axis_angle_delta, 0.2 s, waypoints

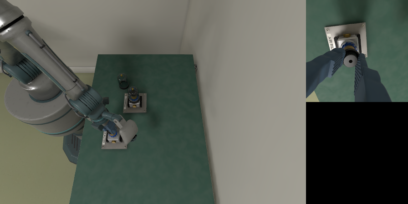R 340 -270 973, 13 -8 -99, 84 -52 15, 24. Base. Camera 474 -535 1695, 8 46 -89, 99 -15 0

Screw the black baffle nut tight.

position: -0.4 -0.5 0.0; rotation: 0.01 -0.02 -1.00 22.4; gripper: 2.0
base: 0.0 0.0 0.0
